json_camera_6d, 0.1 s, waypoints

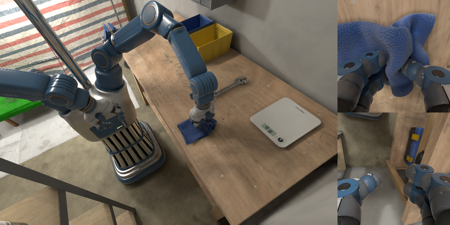R -220 29 642, 40 43 81, 74 -67 -1, 30, tips 0 -27 116, 15 25 117, -15 25 117. L 145 37 704, 14 59 80, 87 -46 18, 17, tips 0 22 116, 16 -18 118, -15 -18 118. Camera 642, -14 -59 -80
{"right": {"position": [-0.220, 0.029, 0.642], "rotation": [-0.542, -0.607, 0.581, 0.741, -0.671, -0.009], "gripper": 0.030, "thumb": [0.000, -0.027, 0.116], "index": [0.015, 0.025, 0.117], "middle": [-0.015, 0.025, 0.117]}, "left": {"position": [0.145, 0.037, 0.704], "rotation": [-0.469, -0.668, 0.578, 0.872, -0.456, 0.179], "gripper": 0.017, "thumb": [0.000, 0.022, 0.116], "index": [0.016, -0.018, 0.118], "middle": [-0.015, -0.018, 0.118]}}

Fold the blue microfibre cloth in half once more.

{"right": {"position": [-0.219, 0.029, 0.642], "rotation": [-0.541, -0.607, 0.582, 0.738, -0.675, -0.017], "gripper": 0.030, "thumb": [0.000, -0.027, 0.116], "index": [0.015, 0.025, 0.117], "middle": [-0.015, 0.026, 0.118]}, "left": {"position": [0.145, 0.034, 0.700], "rotation": [-0.469, -0.668, 0.578, 0.870, -0.461, 0.174], "gripper": 0.036, "thumb": [0.000, 0.030, 0.116], "index": [0.015, -0.027, 0.117], "middle": [-0.015, -0.027, 0.117]}}
